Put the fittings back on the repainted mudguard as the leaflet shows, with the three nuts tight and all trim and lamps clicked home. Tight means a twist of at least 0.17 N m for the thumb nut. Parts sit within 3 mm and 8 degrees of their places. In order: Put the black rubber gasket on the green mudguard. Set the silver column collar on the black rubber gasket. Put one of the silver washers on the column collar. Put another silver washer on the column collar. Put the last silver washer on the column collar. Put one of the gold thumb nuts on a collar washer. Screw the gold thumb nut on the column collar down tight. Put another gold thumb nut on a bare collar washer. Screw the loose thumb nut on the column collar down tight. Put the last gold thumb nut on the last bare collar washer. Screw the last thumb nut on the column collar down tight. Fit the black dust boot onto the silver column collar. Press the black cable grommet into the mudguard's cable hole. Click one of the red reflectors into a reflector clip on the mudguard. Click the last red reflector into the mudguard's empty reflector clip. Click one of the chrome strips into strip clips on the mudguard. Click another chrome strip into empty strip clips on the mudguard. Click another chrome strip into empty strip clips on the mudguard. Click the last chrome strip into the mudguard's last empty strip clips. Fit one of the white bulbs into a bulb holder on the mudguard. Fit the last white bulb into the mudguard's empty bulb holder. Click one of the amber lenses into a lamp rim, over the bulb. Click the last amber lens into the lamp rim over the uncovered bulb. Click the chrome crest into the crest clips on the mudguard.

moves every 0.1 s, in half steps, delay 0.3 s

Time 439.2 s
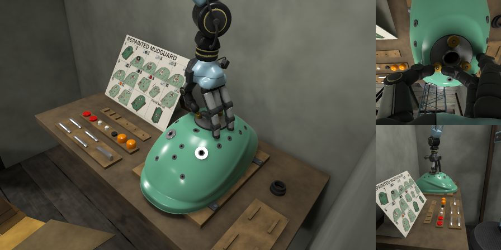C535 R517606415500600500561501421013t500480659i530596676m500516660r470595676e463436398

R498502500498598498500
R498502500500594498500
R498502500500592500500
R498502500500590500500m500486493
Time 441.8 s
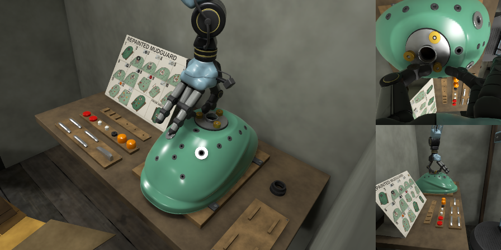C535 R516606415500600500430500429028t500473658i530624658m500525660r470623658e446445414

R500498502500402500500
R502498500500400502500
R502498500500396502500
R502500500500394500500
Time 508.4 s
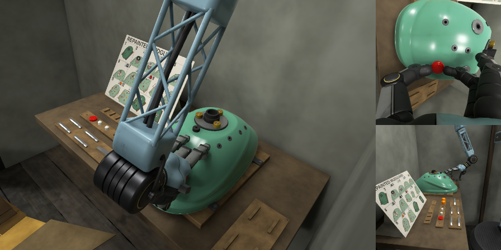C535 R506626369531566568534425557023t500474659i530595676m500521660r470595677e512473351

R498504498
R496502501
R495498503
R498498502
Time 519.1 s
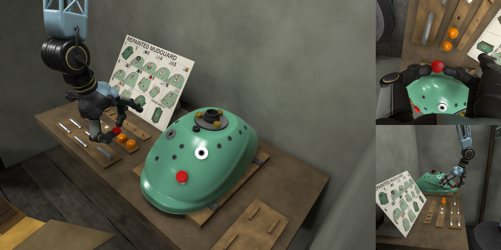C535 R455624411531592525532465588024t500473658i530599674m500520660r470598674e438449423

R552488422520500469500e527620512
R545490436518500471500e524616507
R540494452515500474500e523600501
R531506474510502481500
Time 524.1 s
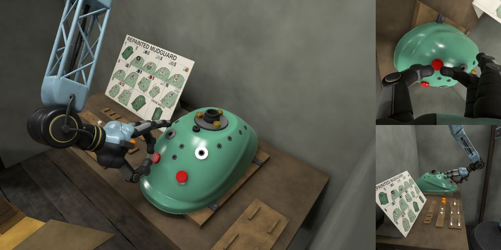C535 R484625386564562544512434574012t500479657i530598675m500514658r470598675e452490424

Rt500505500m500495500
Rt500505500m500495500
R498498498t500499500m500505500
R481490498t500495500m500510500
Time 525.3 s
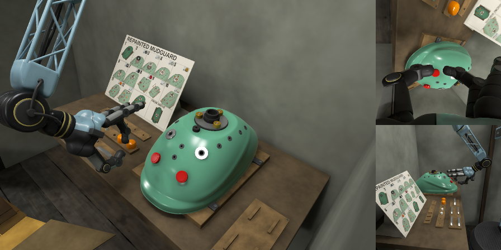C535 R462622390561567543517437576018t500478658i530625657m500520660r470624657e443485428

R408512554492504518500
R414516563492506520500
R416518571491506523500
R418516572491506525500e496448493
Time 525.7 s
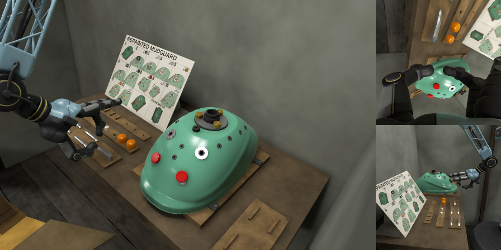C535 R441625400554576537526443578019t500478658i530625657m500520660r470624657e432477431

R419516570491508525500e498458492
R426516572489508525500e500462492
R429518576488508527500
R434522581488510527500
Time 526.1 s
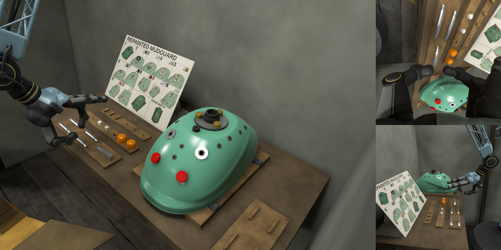C535 R422629415543585530538453580019t500478658i530625657m500520660r470624657e427467431

R441526585488510527500
R442528589486510530500
R446530586486512528500e482502504
R457532573487512525500
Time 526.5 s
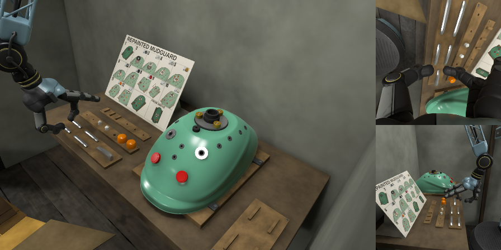C535 R406634431528594519551468580019t500478658i530625657m500520660r470625657e425460430

R466534557489510523500e494526508
R480534539493506516500e510532506
R494532520496504511500e517536504
R501522506497502507500
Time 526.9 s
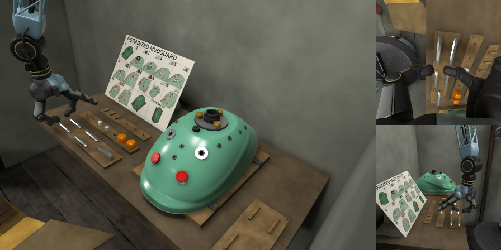C535 R394641448510599508563488577019t500478658i530625657m500520660r470625657e419461432

R502508502
hold
hold
hold
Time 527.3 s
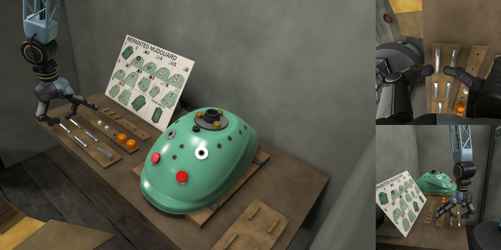C535 R392647452503600504565495576019t500478658i530625657m500520660r470625657e421467433

hold
R502500500
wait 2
R503518495
R505534493
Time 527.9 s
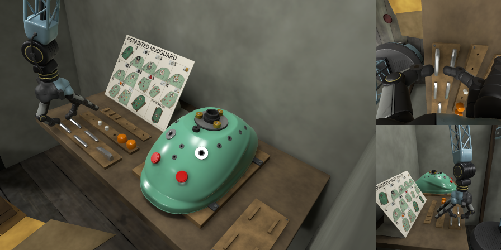C535 R392647452503600504565495576019t500478658i530625657m500520660r470625657e421467433

R503532495
R502518500
R500506500
hold
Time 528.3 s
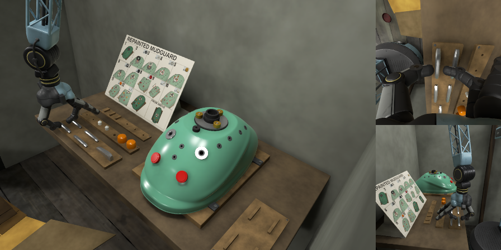C535 R393651451503600504565495576019t500478658i530625657m500520660r470625657e422471433

R500500500
Rt500503500m500498500
Rt500507500m500495500
Rt500506500m500495500
Rm500495500
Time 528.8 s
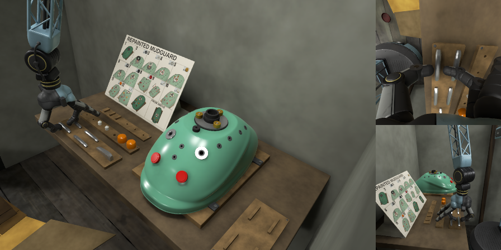C535 R393653452503600504565495576019t500478658i530625657m500520660r470625657e422473434

Rt500503500m500495500
Rt500503500m500495500
Rt500498500m500495500
Rm500498500
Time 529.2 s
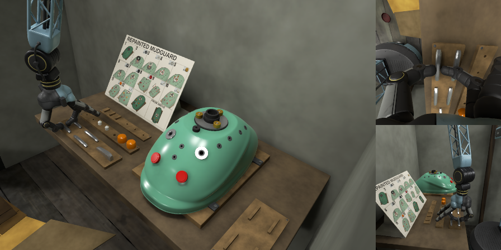C535 R393653451503600504565495576008t500484658i530625657m500515660r470625657e422473434

Rt500501498i500499501m500497498r500499501
Rt500504498i500495504m500496497r500494505
Rt500505498i500493506m500495497r500493506
R500494500i500493506m500494497r500492506
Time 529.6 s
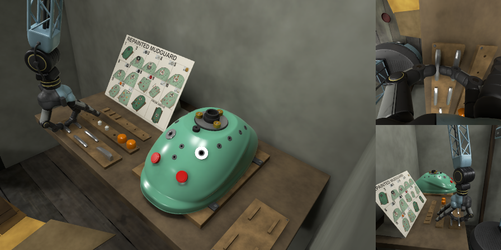C535 R393653452503600504565495576005t500483658i530625657m500511661r470625657e422473434

R500488500i500492506m500493496r500492506
R500482500t500506497i500492506m500492496r500492506
R502478498500502500500i500492506r500492505
R505468493500504500500i500492505r500492505
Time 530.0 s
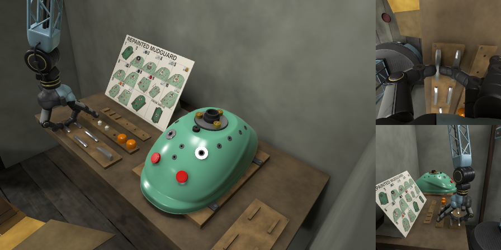C535 R393652452503600504565495576005t500484658i530618663m500511660r470617663e422473434

R511454485500508500500i500492505r500492505
R527440473500514500500r500492505
R539432456500518502500i500493504r500492505
R550428448501520504500r500492504
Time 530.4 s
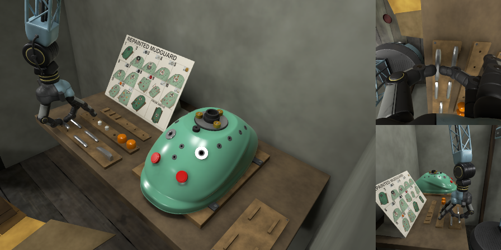C535 R394646451503600504567495574004t500484658i530608670m500511660r470607669e422468433

R555428442499520504500
R558434438499522504500i500497501
R559438435499522504500r500497501e585444440
R561442437499522504500i500497501
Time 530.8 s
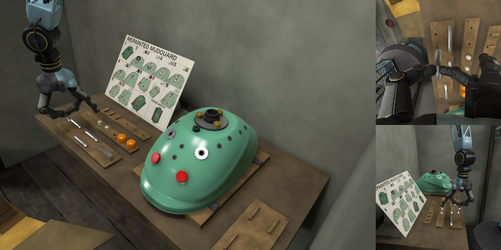C535 R403631441503600505577495564004t500484658i530601674m500512660r470598675e433454426

R564444438501522506500i500496501
R564446440501520506500
R571450441500520508500
R575452442500522508500
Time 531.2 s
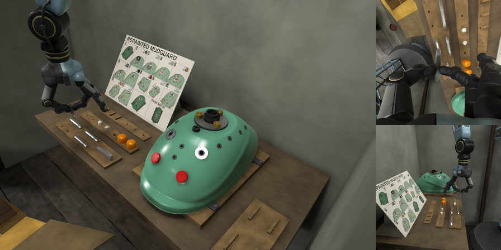C535 R416617428500600505586497551004t500484658i530598675m500512661r470594676e451441413

R578454445500522508500e551446417
R580458447500522508500e538446422
R583462450500522510500e519446432
R586462454498520511500e494442448
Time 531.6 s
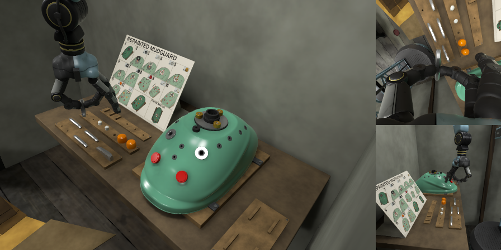C535 R431606415496600507593501536004t500484658i530594676m500512661r470594676e467429396

R590464455498520511500
R593468458501522512500e451452499
R594472464501520512500e459468507
R599478465499520513500e471486515
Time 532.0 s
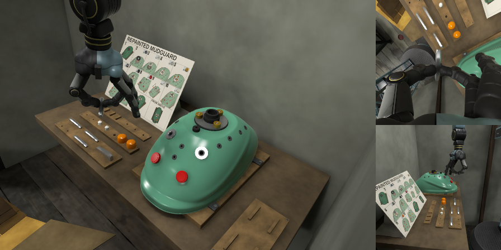C535 R450597405490599508597509521004t500484658i530594676m500512661r470594676e472417380

R604484472497520513500e489502515
R604490478497520513500e509516512
R602496481497520513500e521526510
R604500489497520515500e530536507
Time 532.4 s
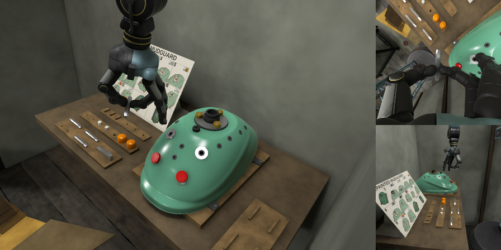C535 R471591397481598511598518505004t500484658i530594676m500512661r470594676e465410379

R605502494497520515500e538546506
R607508500497520515500e546554506
R608512504498520517500e554564504
R609516508498520517500e558574501
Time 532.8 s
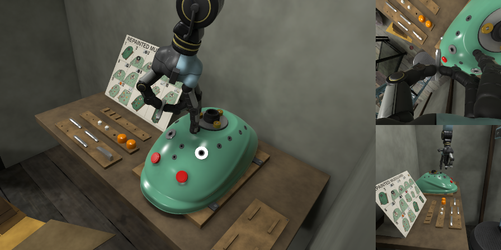C535 R494590394472595513595529489004t500484658i530594676m500512661r470594676e469416381

R607520512498520517500e559582497
R604524517498520519500e560592494
R601526520498518519500
R595528521498518519500
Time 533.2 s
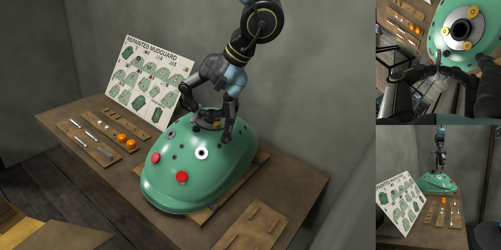C535 R517593395462591515588541475004t500484658i530594676m500512661r470594676e480429382

R589528523498518517500
R579528523498516517500
R571528523498514517500
R565528522497512515500
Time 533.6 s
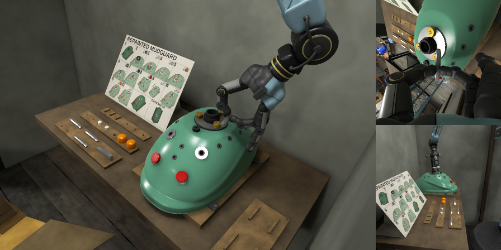C535 R539598400450585518576553462004t500484658i530594676m500512661r470594676e493451380

R556526522499510513500
R544526523500510510500
R522526515500508508500
R500522508
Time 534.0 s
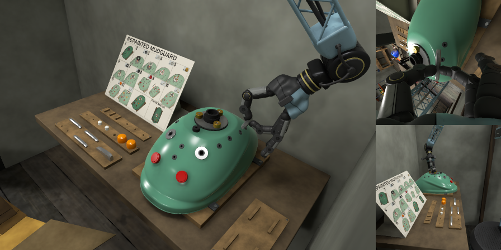C535 R554604404442579520565560453004t500484658i530594676m500512661r470594676e503475375

R493512506502502502500
R495502503502502500500
hold
hold
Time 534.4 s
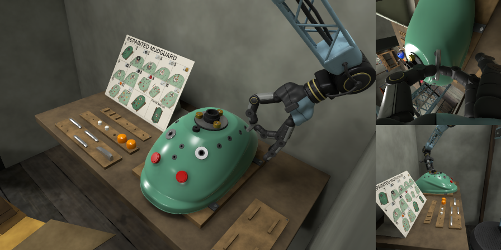C535 R557609407438576521560563450004t500484658i530594676m500512661r470594676e507491370

hold
hold
hold
R498500502
hold
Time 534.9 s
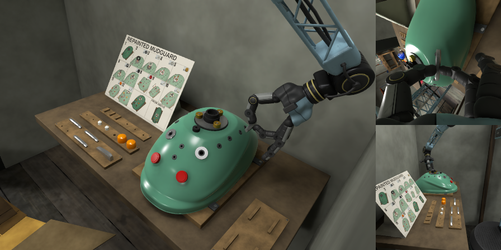C535 R557609407439576522560563450004t500484658i530594676m500512661r470594676e507490370

hold
hold
R490510500
R482518502
R482516504
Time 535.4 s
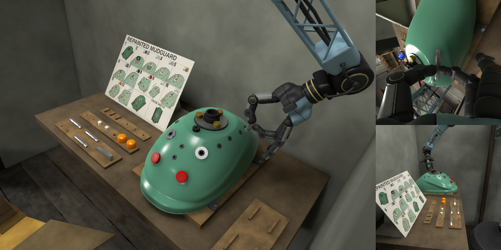C535 R557609408439576522560563450004t500484658i530594676m500512661r470594676e507490370

R491510504
R497506503
R500504502
R502502500
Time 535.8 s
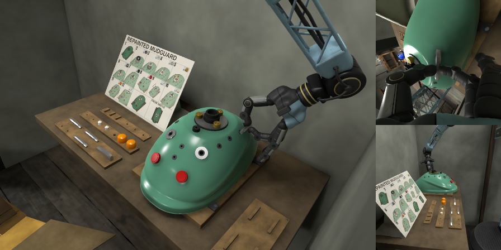C535 R554612408439576522560563450004t500484658i530594676m500512661r470594676e506490371

R502502498
R499500496
R498498498
R498498500
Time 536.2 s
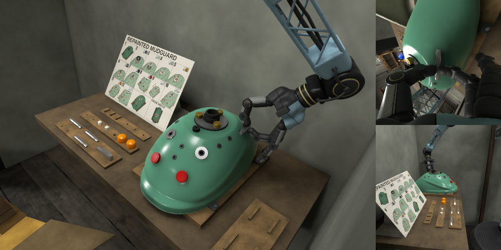C535 R554612408439576522560563450004t500484658i530594676m500512661r470594676e506491372

R499500504
R497504503
R494508501
R494508501
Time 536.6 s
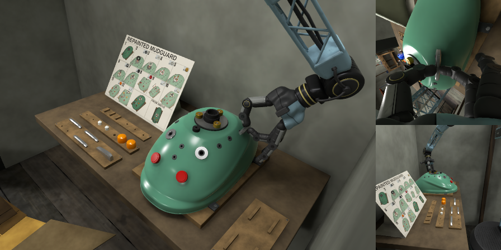C535 R553612408439576522560563450004t500484658i530594676m500512661r470594676e506490372

R494508501
hold
R495506503
hold
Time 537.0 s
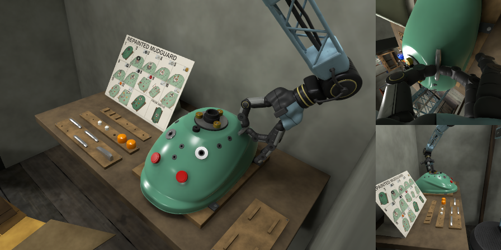C535 R553613409439576523560563450004t500484658i530594676m500512661r470594676e506490372

hold
R498504500t500505498m500493496
R502500500t500504498m500494497r500501500
R506496499i500502499m500495497r500502499
R509492496i500505498r500505498
R513488495t500503498i500507497m500496497r500506497
R513486495i500507497m500496498r500507496
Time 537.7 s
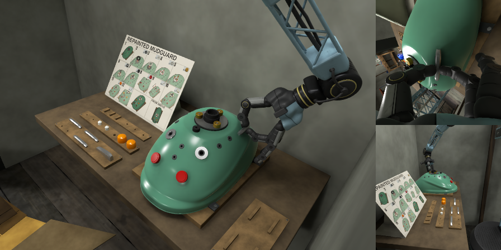C535 R553613409439576522560563450005t500484658i530594676m500511661r470595676e506490372

Rt500502500i500506497r500507496
R502498500t500500501i500524484m500501502r500524483
Rt500503501m500499502
Rt500504500i500517487
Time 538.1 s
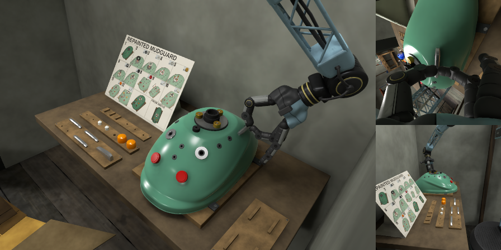C535 R555611408439576522560563450000t500486657i530602673m500508658r470601673e506490371

R500496500t500499500m500504500r500506496e495498507
R503482497501498496500t500495500m500508500r500502499
R503464497502494491500t500491500i500504496m500511500r500501500
R485450506503490487500t500491500i500505496m500509500e472420539
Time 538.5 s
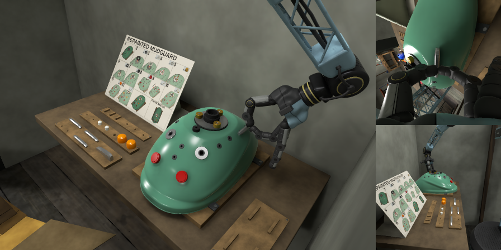C535 R555611408439576522560563450000t500488658i530623659m500508661r470623658e507490371

R458446516502488483500t500494500
R434448523502484481500
R421450524503482479500i500501499
R414456526503480479500
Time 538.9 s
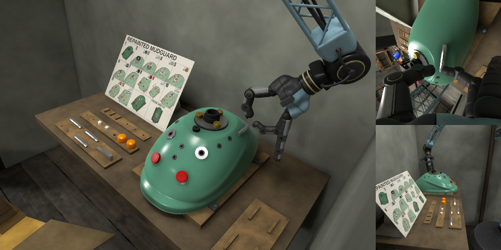C535 R553603408444580521567559455016t500480658i530623659m500519660r470624657e504480375

R403462532501478479500
R396472538501478479500e413406549
R396476538501478479500e412416545
R397482536502478481500e414426538
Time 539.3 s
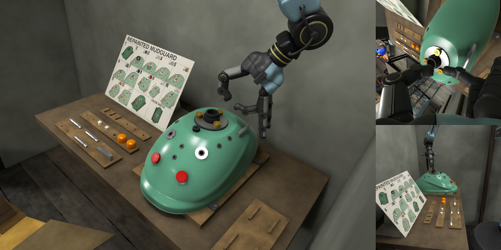C535 R536593414454587517580549466019t500478658i530625657m500520660r470623658e490453386

R397486536502478481500
R396494538500476482500
R394502541500476484500
R398508538501476485500
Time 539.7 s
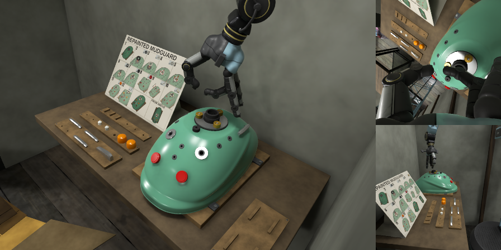C535 R514589422466593513591536481019t500478658i530625657m500520660r470623658e471434395

R401510535501476485500
R401516533499478486500e427484531
R397526534499478486500e428494535
R397532534499476488500e436500533
